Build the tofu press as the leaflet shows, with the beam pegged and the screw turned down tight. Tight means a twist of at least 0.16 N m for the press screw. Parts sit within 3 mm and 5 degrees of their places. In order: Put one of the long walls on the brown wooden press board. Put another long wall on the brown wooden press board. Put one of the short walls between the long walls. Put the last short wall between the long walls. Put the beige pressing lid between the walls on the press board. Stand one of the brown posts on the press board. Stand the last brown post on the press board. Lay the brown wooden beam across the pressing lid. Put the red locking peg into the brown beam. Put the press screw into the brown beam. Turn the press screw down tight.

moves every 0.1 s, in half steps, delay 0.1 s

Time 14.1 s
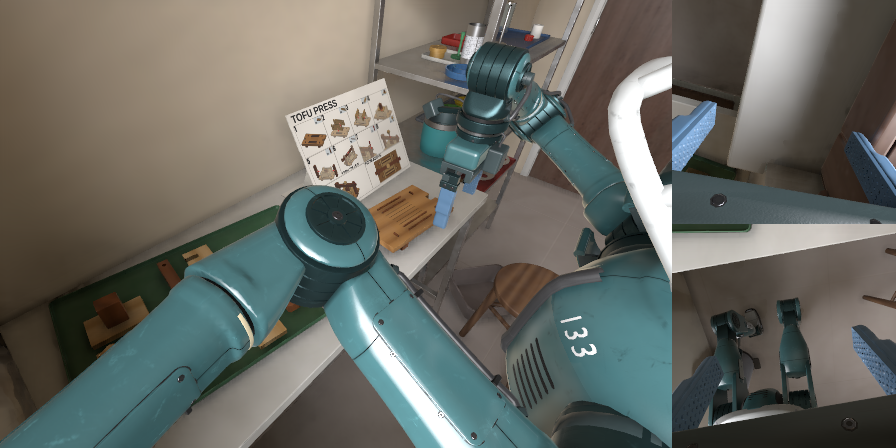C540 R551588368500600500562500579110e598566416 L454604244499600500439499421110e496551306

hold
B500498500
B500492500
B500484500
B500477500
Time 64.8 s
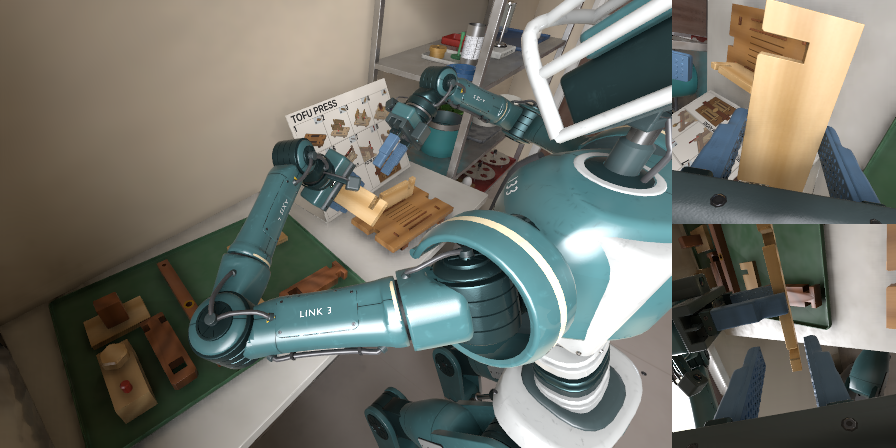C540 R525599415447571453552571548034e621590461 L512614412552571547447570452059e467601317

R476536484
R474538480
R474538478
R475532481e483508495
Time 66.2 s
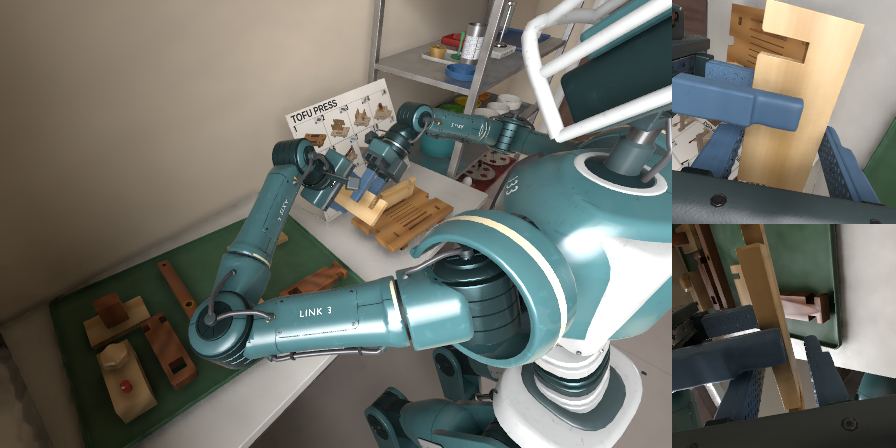C540 R514614406448570452552571547034e611596458 L512614412552571547447570452059e467601317

hold
hold
hold
hold
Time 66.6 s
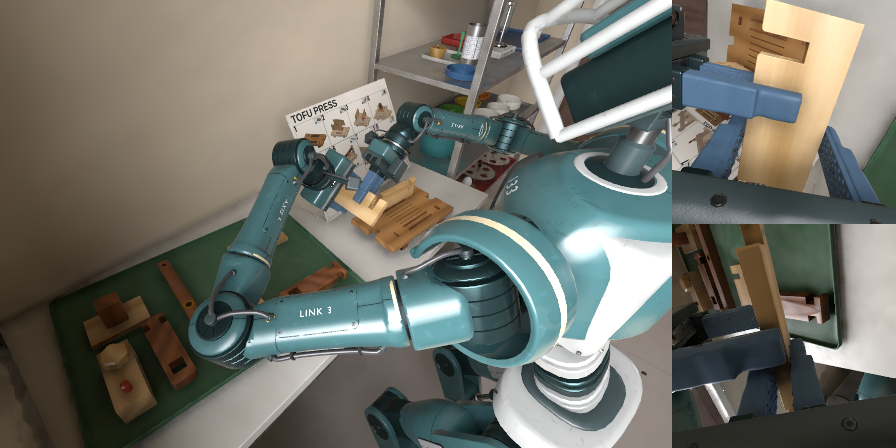C540 R514614406448570452552571547012e611596458 L512614412551571547447570452059e467601317

hold
hold
L500500500500500500523
hold
hold
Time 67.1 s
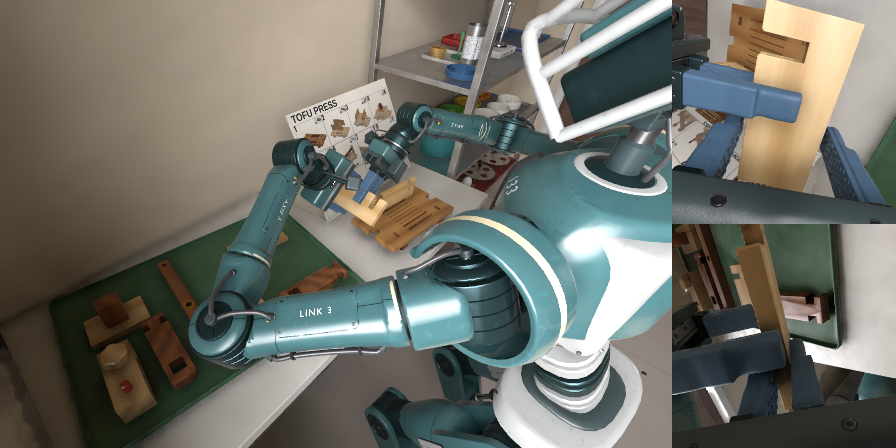C540 R514614406448570452552571547011e611596457 L512614412551571547447570452069e467601317

hold
hold
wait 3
L492488492
L483476484
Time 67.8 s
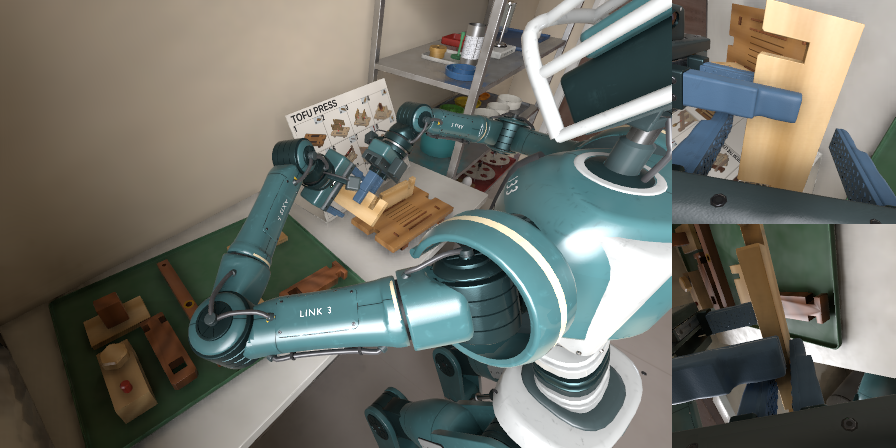C540 R514614406448570452552571547011e611596457 L512614412551571547447570452082e467601317

R501500503500502500500 L472468478500498500500
R505500504499506497500 L468466478498496499500
R510502506499512493500 L468478484494492500500
R513502510499516491500 L468492493491486501500
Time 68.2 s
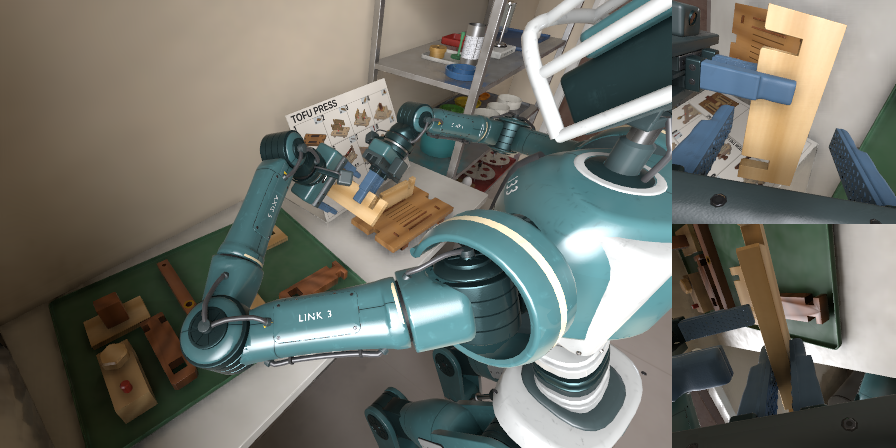C540 R515615406447571453554571546011e612596458 L507608408551572548448570451082e466598313

R519502512499522487500 L470508498488482502500
R522502514498526484500 L470518505488478502500
R524502514499530482500 L471522507487478501500
R525502517500532480500 L471520507487478501500
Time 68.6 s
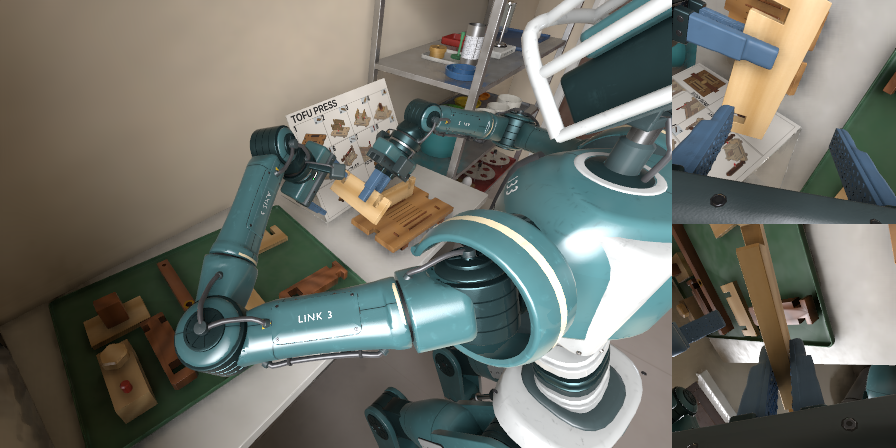C540 R518615409447575461567565536011e615593459 L500609407544576548455565439082e466596312

R528502516500532480500 L472520506486476503500
R530502517499532482500 L470520505486476503500
R529502519499534482500 L470520505487476501500
R529502519498532480500 L472520506487476501500
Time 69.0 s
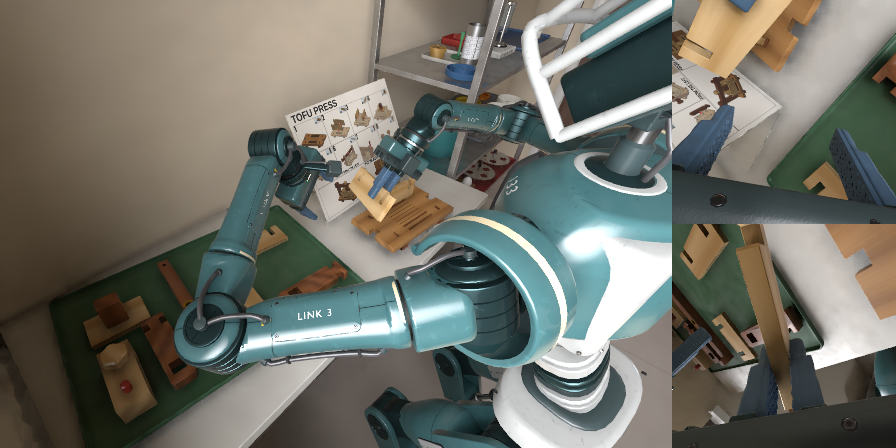C540 R524616413450582473581555517011e617589460 L494613408535581547466558426082e465596313

R530502517498532480500 L472520506486476503500
R532502518500532480500 L470522505486478503500
R532502518500532480500 L470522505487478501500
R532502518500532480500 L470520505487476501500
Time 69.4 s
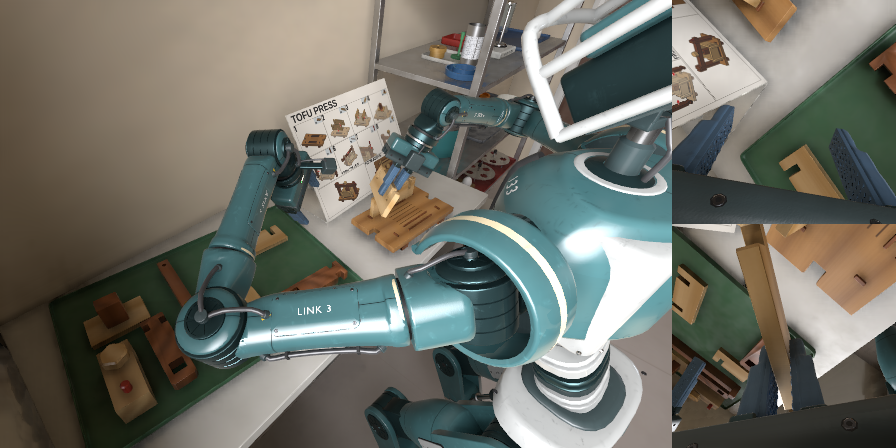C540 R531616417457589483590543495011e618585461 L488618409527586543479549415082e465595314

R532502516498532480500 L469522502486476503500
R532500516498532480500 L471520503486476503500
R531500515500534480500 L472520506487476501500
R531500515500534480500 L472520506487476501500
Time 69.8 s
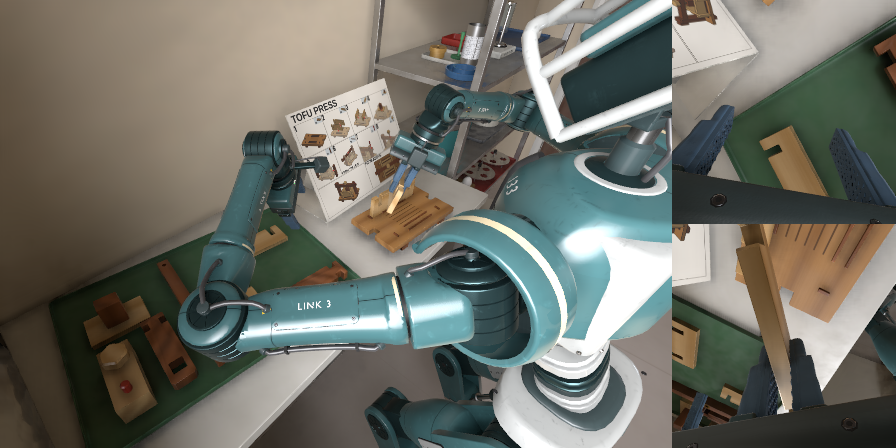C540 R538616421468594491592529473011e619581461 L481622410519590538495540408082e465595317

R531500515500532480500 L471520503487476501500
R531502515500532480500 L471522503487478501500
R531502515497532481500 L472522504486478503500
R532502516497532481500 L474520504486476503500
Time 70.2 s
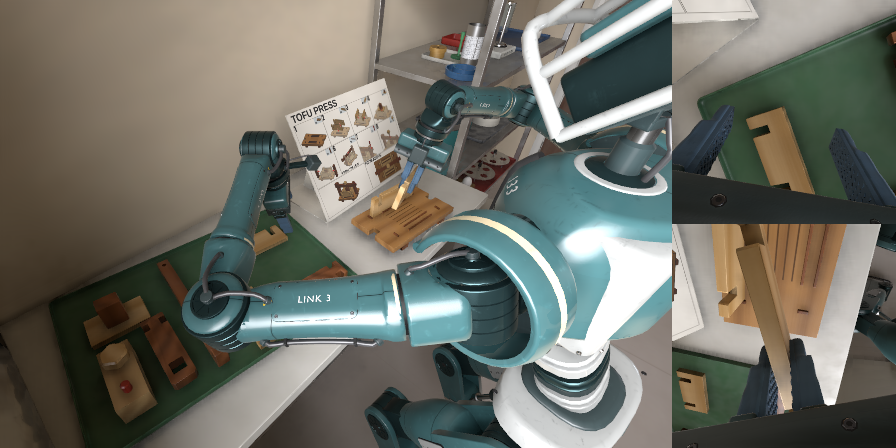C540 R546617424482598498584514448011e619577461 L474627411512594531513529405082e465595322

R531504513499530482500 L474520504487476501500
R528508512501528483500 L471520503487476501500
R522520509500522485500 L469520502486476503500
R517534507498518488500 L471520503486478503500
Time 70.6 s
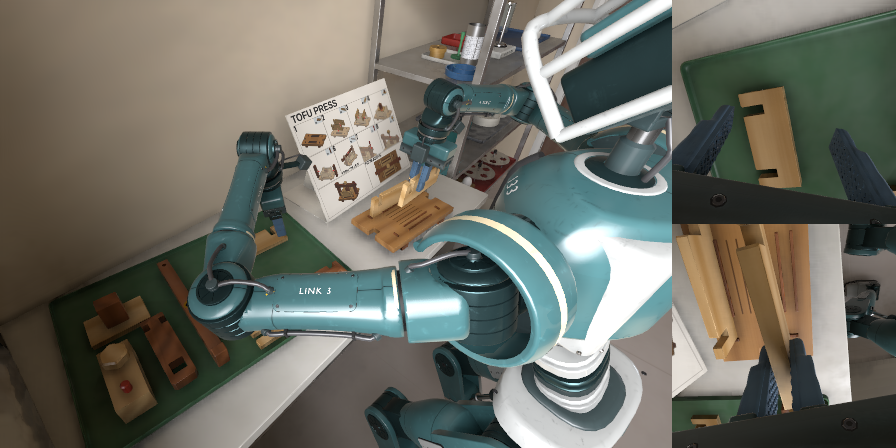C540 R551618427493600500573505432011e620577461 L469631412507597523528521406082e466595325

R511552505499512493500 L472520504487478501500
R507562503500506496500e510526502 L472520504487476501500
R504562500e508524501 L472520504486476503500
R503556499 L474520504486476503500
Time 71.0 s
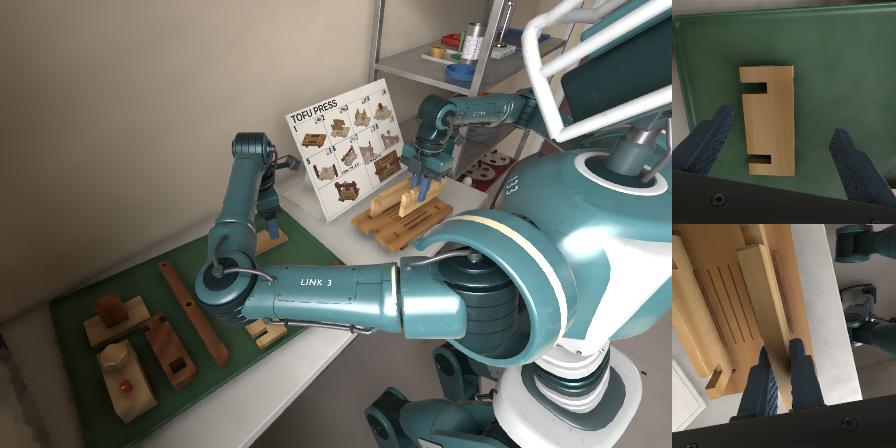C540 R554628428500600499567500425011e621581462 L463636412503599514543511411082e467595330

R500544500 L475522503487476501500
R497532501 L474518504487478501500
R498522499 L480516502488482502500
R500512500 L484512502493486501500
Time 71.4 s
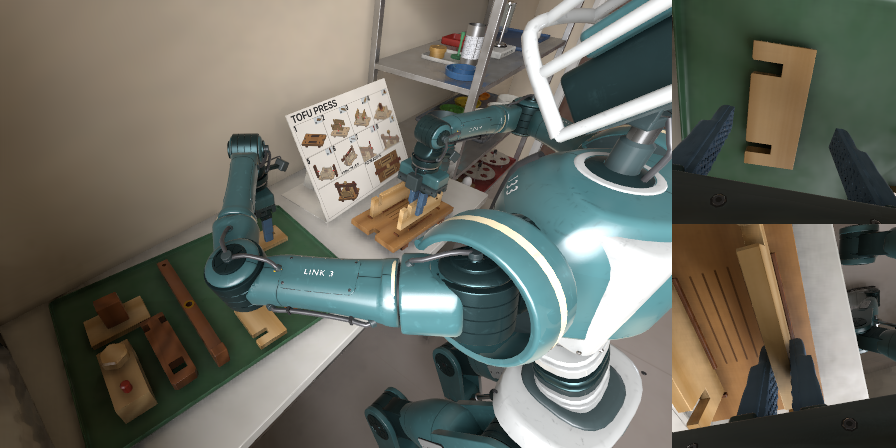C540 R554638428500600499567500425011e621585461 L457640413501600503558502419082e468595337

R500504500 L489506500496492500500
hold
hold
hold
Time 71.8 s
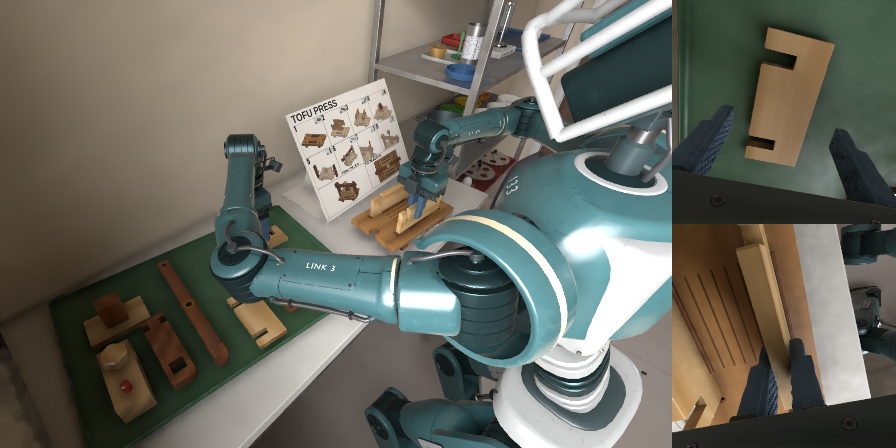C540 R554640428500600499567500425011e621586461 L455642413500600499564499423082e469595339

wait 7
R500502500
R500504500502502501500
R500504500
R500504500
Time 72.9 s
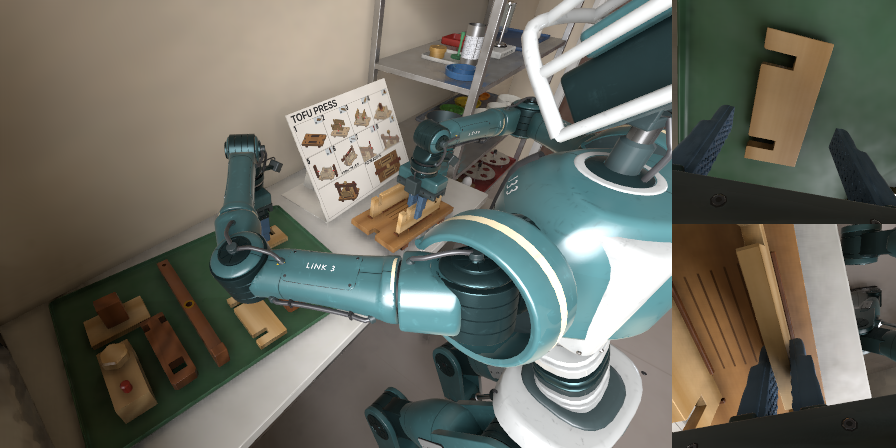C540 R554640428499600500566500425011e621586461 L455642413500600499564499423082e469595339

R500504500
R500504500
hold
R499504502
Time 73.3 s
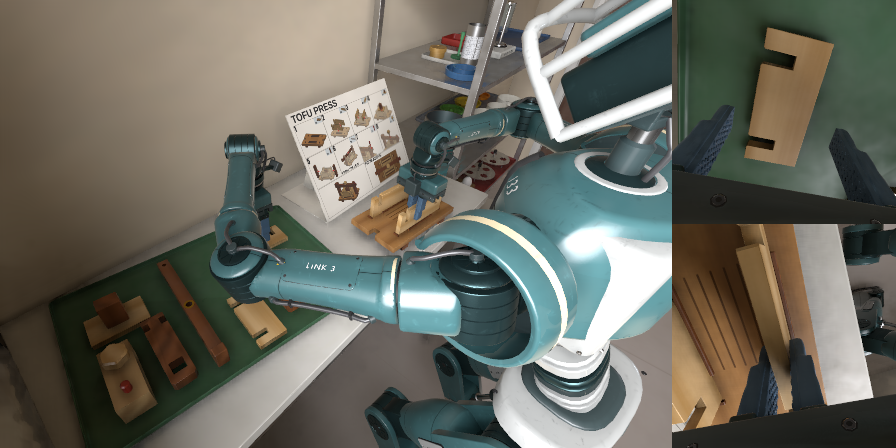C540 R554640428500600501566501425011e621586461 L455641413500600499564499423082e469595339

hold
hold
hold
hold
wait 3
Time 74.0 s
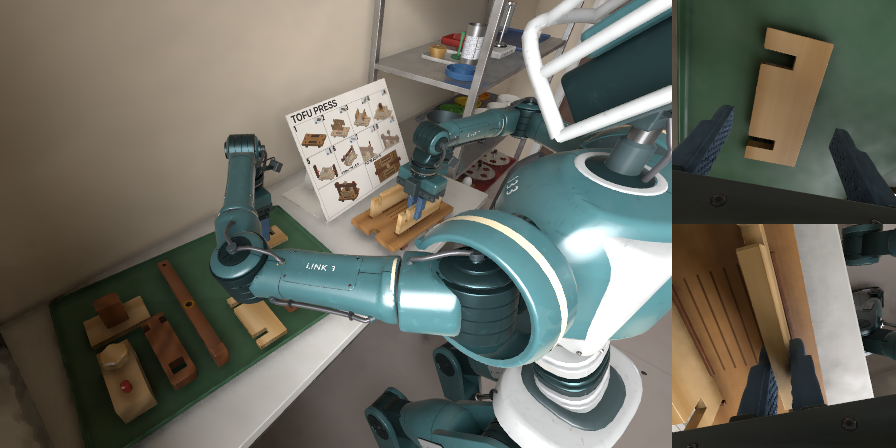C540 R554640428500600501566500425011e621586461 L455642413500600499564499423082e469595339

hold
hold
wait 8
R498500499
hold
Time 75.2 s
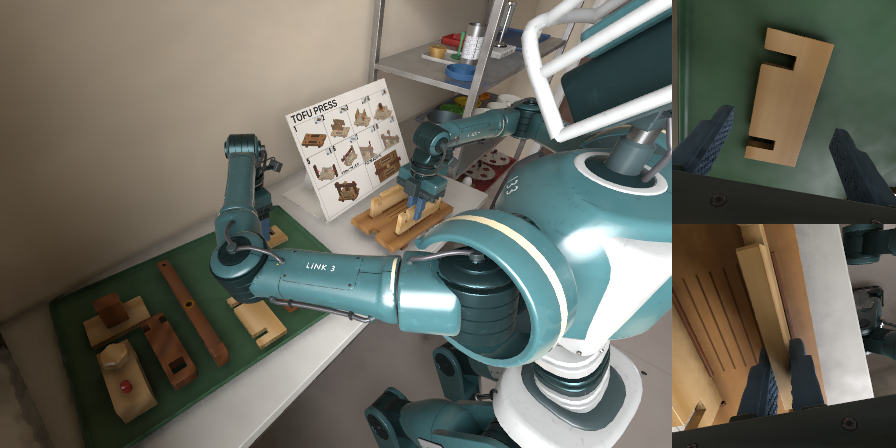C540 R554641428499600500566500425011e621587461 L455641413500600499564499423082e469595339

R500502500
R499504502
hold
R500504500
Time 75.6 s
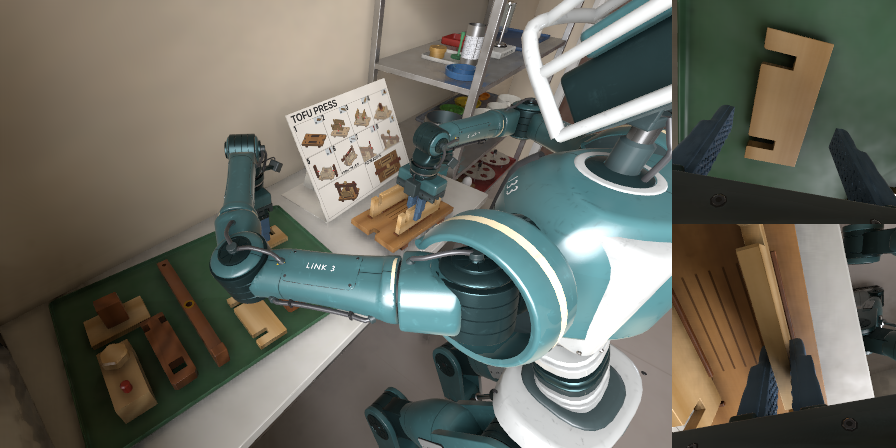C540 R554641428499600500566500425011e621587461 L455641413500600499564499423082e469595339

hold
hold
R500502500500500500523
hold
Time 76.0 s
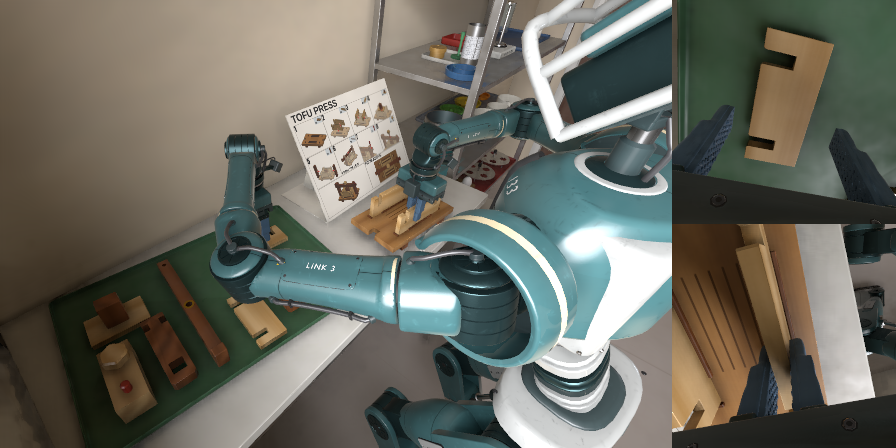C540 R554641428499600500566501425011e621587461 L455642413500600499564499423082e469595339

hold
hold
hold
hold
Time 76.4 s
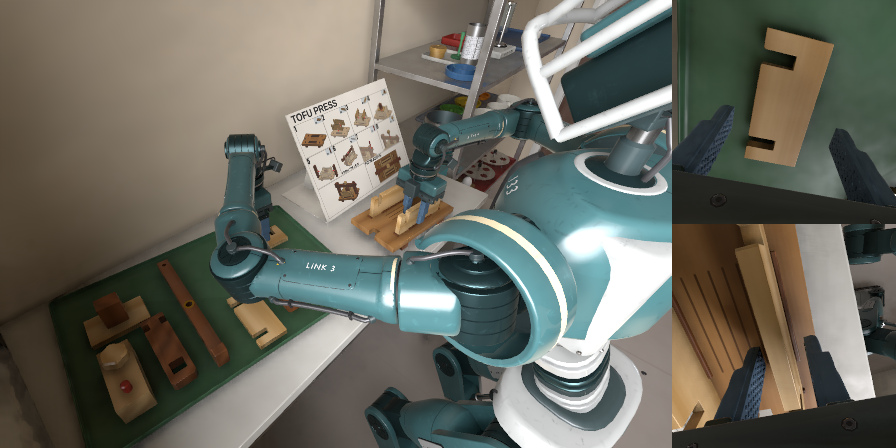C540 R554642428499600500566501425034e621587461 L455642413500600499564499423082e469595339

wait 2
R500484500 L500502500
R500468500 L499504502
R499450502500498500500 L500508500
R497442503499496502500 L502510501
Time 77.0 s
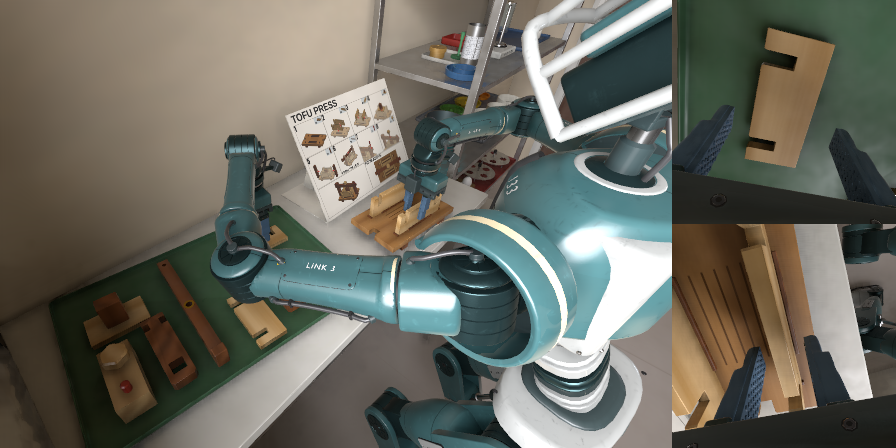C540 R554637428499600500566501425034e621586461 L455642413500600499564499423082e469595340

R493444501500490504500 L500510500
R488454497501486507500 L499508502
R484466496502480512500 L499508502
R483474495500474515500 L501510503
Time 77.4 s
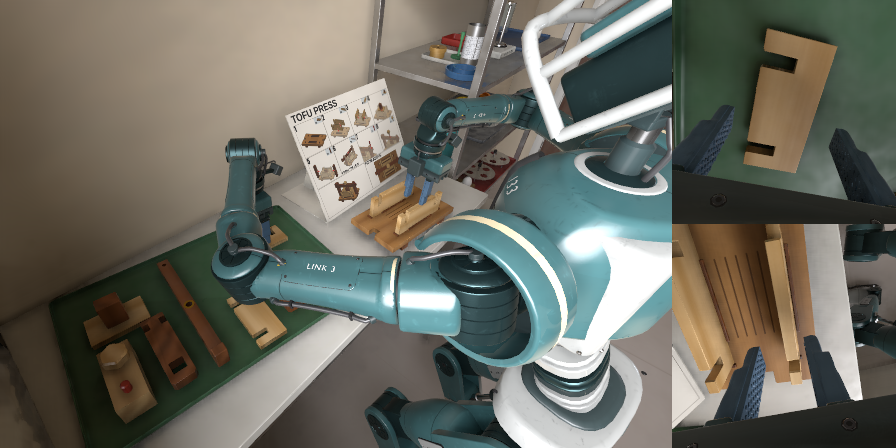C540 R552626428495600501572504431034e621580462 L455644414500600499564499423082e469596340

R481480494499470517500 L502510501
R477480493501468518500 L500510500
R475480492501468518500 L498510499
R475480492502466520500 L500510500
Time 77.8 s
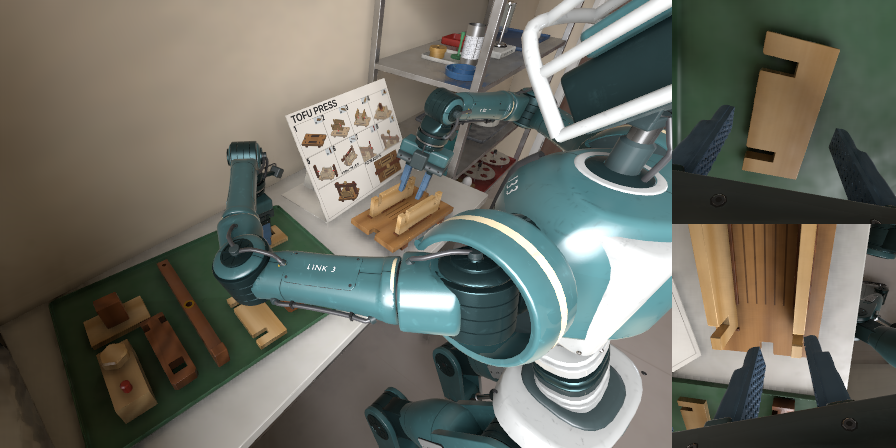C540 R547621427482598498585514449034e622580462 L455646414500600499564499423082e469596340

R478480491502466520500 L500510500499500502500
R478480491500468520500 L500510500
R477478493500468520500 L499508502
R477478493500466520500 L499508502
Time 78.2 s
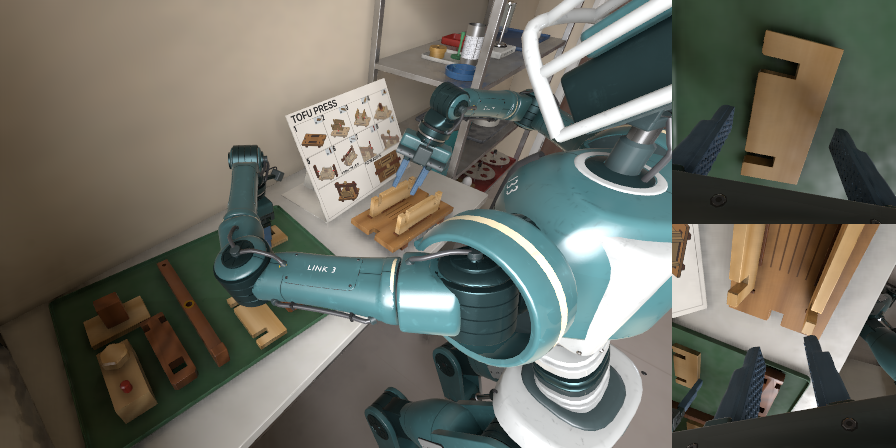C540 R542617425469595493592528471034e624581462 L455648414500600499564500423082e470597340

R476478490500466520500 L500508500
R477480488501468518500 L502508501
R479478489500468520500 L500506500
R480478490500468520500 L501506498
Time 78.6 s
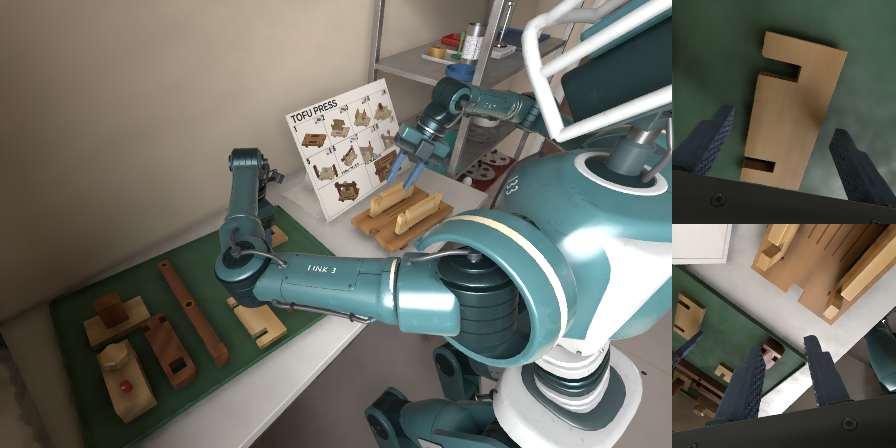C540 R536612422457589483590543497034e625583462 L455650414500600499564500423082e470598340

R480478490502466520500 L500508500
R479480489502466520500 L500508500
R479478489500466520500 L500508500
R479478489501468518500 L500506500
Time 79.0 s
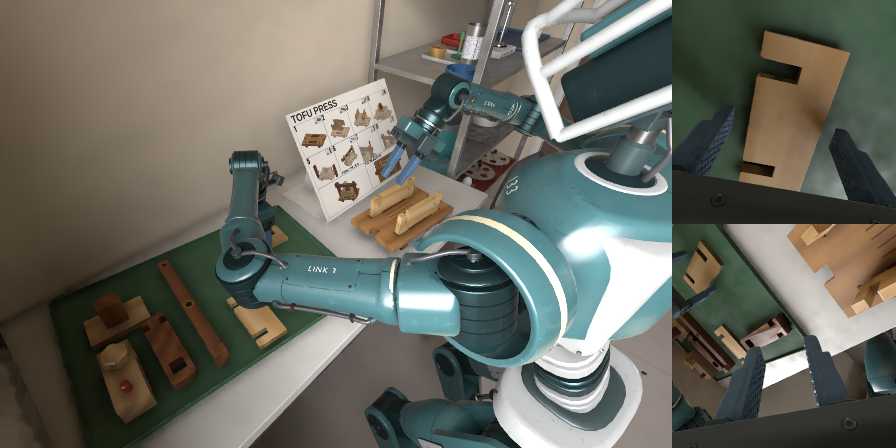C540 R533607420451583474583554516034e626585462 L455651414500600499564500423082e470599340

R479478489501468518500 L500506500
R479478489500466520500e492508499 L502508501
R481478488500466520500 L502508501
R482478490502468520500 L500506500
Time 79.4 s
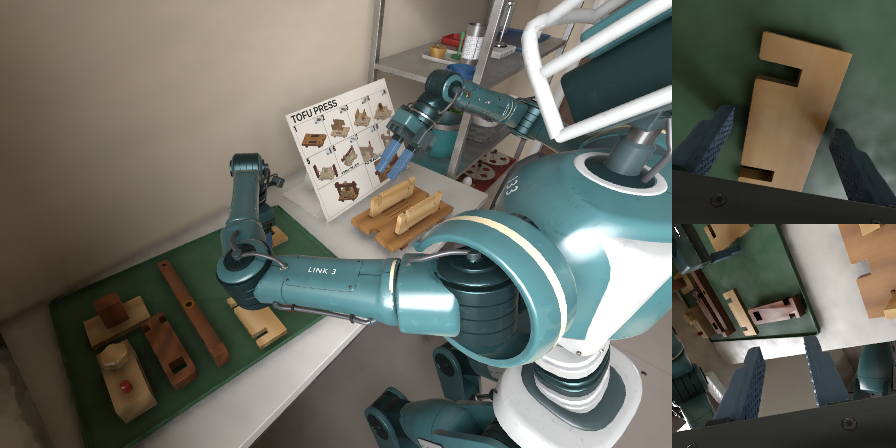C540 R528603417448576461568565536034e624587462 L455653414500600499564500423082e470599340

R486484492502474516500 L498504499
R488488493502480512500 L499504502
R493494497500488506500
hold
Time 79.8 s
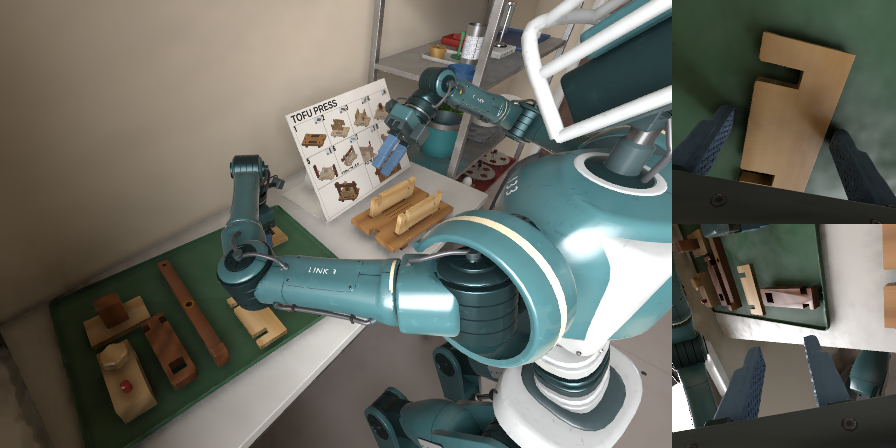C540 R525599416448571453553570547034e621589461 L455654414500600499564500423082e470600340

hold
hold
L500500500500500500460
L500500500500500500460
L500500500500500500460
